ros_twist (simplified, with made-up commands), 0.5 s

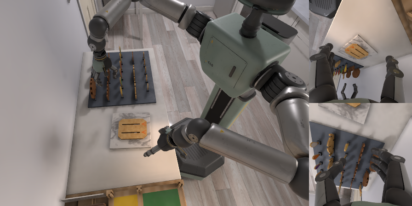R 554 -356 211, 0 0 -100, 100 -10 0, 62, tips 0 -46 145, 23 34 147, 0 34 147, -23 34 147. L 503 85 184, 10 -41 -91, 97 24 0, 126, tips 0 76 145, 23 -74 147, 0 -74 147, -23 -74 147. Base. Camera 725 344 954, -34 -48 -81, -84 53 4

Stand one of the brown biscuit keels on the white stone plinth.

right_twist: {linear: {x: -0.008, y: -0.055, z: -0.034}, angular: {x: 0.00, y: -0.01, z: -0.37}}
right_gripper: {position: 0.033}
right_thumb: {thumb_x: 0.000, thumb_y: 0.031, thumb_z: 0.001}
right_index: {index_x: 0.000, index_y: -0.010, index_z: 0.000}
right_middle: {middle_x: 0.000, middle_y: -0.010, middle_z: 0.000}
right_ring: {ring_x: 0.000, ring_y: -0.010, ring_z: 0.000}
left_twist: {linear: {x: 0.000, y: 0.000, z: 0.000}, angular: {x: 0.00, y: 0.00, z: 0.00}}
left_gripper: {position: 0.126}
left_thumb: {thumb_x: 0.000, thumb_y: 0.000, thumb_z: 0.000}
left_index: {index_x: 0.000, index_y: 0.000, index_z: 0.000}
left_middle: {middle_x: 0.000, middle_y: 0.000, middle_z: 0.000}
left_ring: {ring_x: 0.000, ring_y: 0.000, ring_z: 0.000}
cmd_vel: {linear: {x: 0.000, y: 0.000}, angular: {z: 0.000}}
